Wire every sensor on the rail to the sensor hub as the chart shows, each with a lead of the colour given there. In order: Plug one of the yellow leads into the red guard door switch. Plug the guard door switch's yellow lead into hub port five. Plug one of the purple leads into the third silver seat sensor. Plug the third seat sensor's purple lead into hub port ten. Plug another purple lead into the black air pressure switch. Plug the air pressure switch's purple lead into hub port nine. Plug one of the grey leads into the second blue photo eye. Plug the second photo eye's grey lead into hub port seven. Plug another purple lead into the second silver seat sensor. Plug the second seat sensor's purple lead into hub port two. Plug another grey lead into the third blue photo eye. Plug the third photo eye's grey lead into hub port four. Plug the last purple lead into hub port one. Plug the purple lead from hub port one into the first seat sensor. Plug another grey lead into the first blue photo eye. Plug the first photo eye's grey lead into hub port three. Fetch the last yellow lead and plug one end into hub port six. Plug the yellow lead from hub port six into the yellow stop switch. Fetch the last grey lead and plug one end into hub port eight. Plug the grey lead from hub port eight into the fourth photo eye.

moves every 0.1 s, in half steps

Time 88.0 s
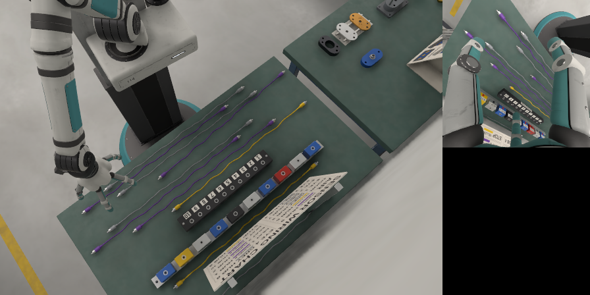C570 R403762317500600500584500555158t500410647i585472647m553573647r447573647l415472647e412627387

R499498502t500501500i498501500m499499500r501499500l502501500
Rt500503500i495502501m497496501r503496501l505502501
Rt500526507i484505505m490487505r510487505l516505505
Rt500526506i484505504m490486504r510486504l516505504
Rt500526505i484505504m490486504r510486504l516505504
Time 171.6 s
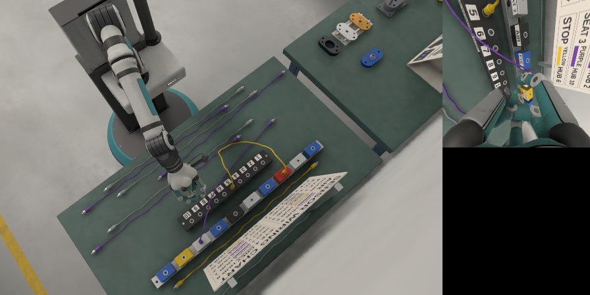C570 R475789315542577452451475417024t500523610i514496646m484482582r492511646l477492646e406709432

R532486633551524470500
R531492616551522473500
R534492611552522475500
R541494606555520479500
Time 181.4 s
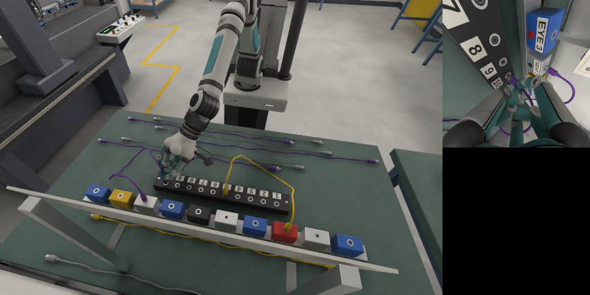C549 R455638342449572453418443502022t500523610i511501644m484482582r496510644l477492646e518545455

R501520504i490500495
R501524504r505490493
R500524506r504489493
R500518504
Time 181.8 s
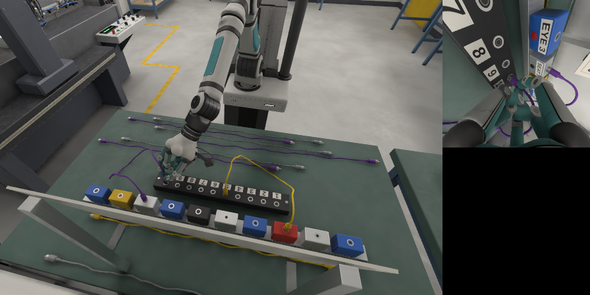C549 R455640342449572453418443503023t500523610i511501644m484482582r497511644l477492646e518545455

hold
hold
R499512503
R493502498
R490492495
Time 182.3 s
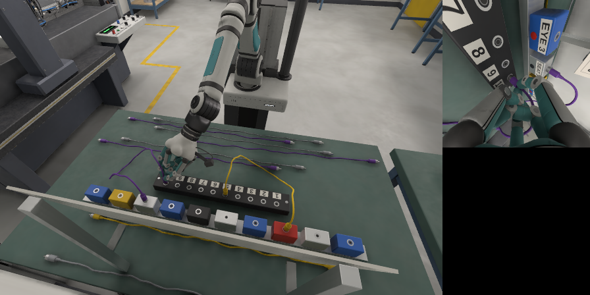C549 R455639342449572453418443502022t500523610i511501644m484482582r496510644l477492646e518545455

R492492497
hold
hold
Ri493504496r508494494
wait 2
Ri506498500r496505500
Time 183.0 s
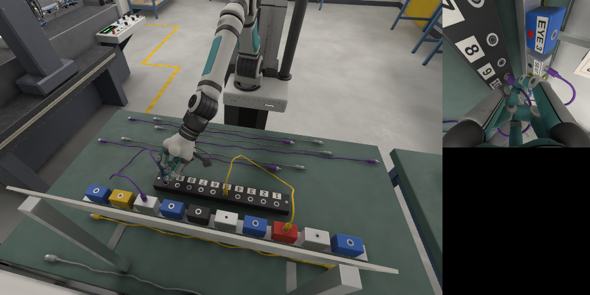C549 R454638341449573453417444502021t500523610i508497644m484482581r493506643l477492646e517545455

hold
Ri506498500r496505500
Ri506498500r496505500
Ri502500501r500502502
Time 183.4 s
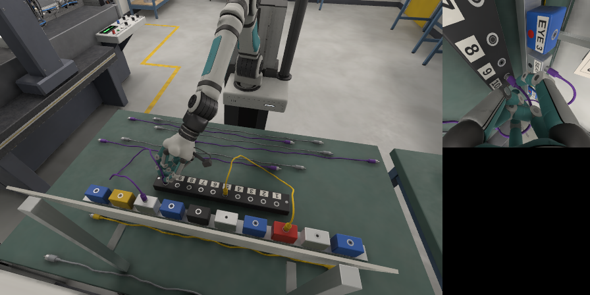C549 R454638341449573454417444502025t500523610i514495644m484482582r490511643l477492646e517545455

Ri499501502r502499502
Ri497502501r504497501
Ri498501501r502499501
Ri499500501r501500501
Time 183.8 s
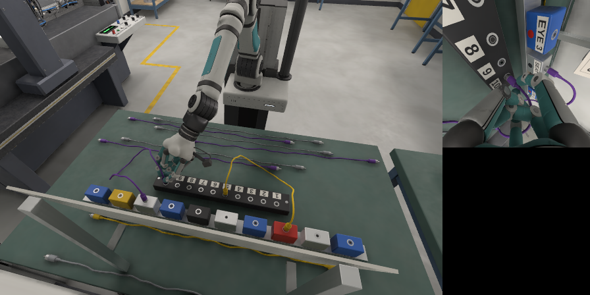C549 R454638341449573454417444502024t500523610i514495646m484482582r492511646l477492646e517545455

Ri500500501
Rr500500501
hold
R501496504
R518486519
R538472537499502498500
R560450552496510489500
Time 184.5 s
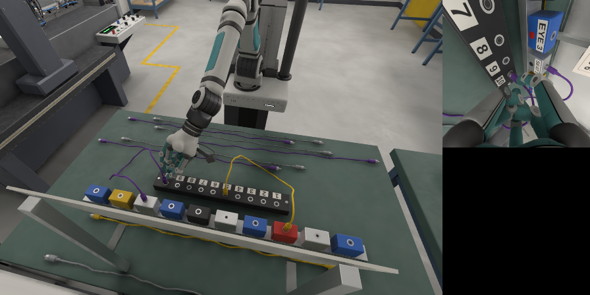C549 R456637344449573454417444502025t500523610i513495646m484482582r492511647l477492646e520543459

R577440556493520477500
R592448546495526463500
R599464531498530454500
R596476517502528448500
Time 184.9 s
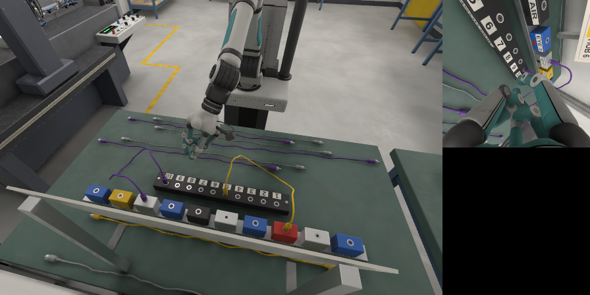C549 R477625355460582459408466521024t500523610i513495646m484482582r492511647l477492646e527537473

R588482512503526445500
R578486509504524443500
R574488508506522442500
R570488510506520442500
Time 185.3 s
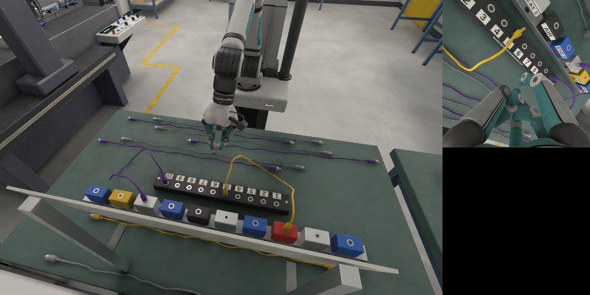C549 R496623357489593466407503538025t500523610i513495646m484482582r492511647l477492646e527537474

R567490509508518441500
R566498509510516441500
R565506508512514442500
R562514506512510442500
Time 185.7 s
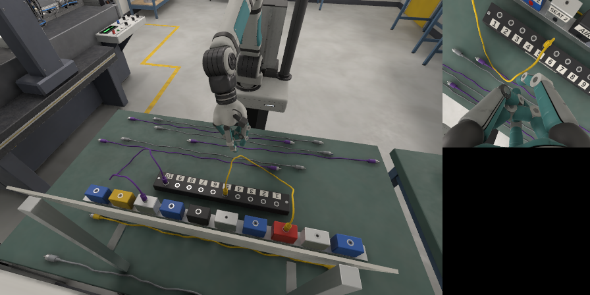C549 R512622359525593472422537551024t500523610i513495646m484482581r492511647l477492646e525538471

R560524507514510441500
R559536508517510444500
R556546507520508445500
R549552505518506452500
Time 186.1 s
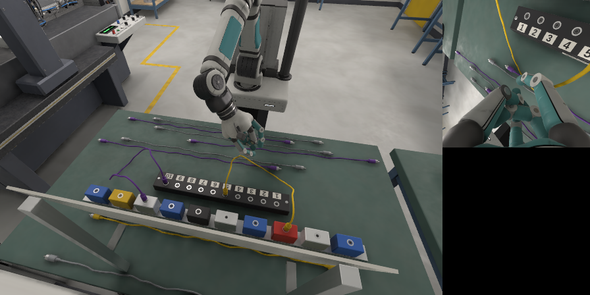C549 R527629360559578480445557562025t500523610i513495646m484482582r492511647l477492646e521541462

R540552504517504461500
R530542506512502476500
R521530505507502489500
R512516504
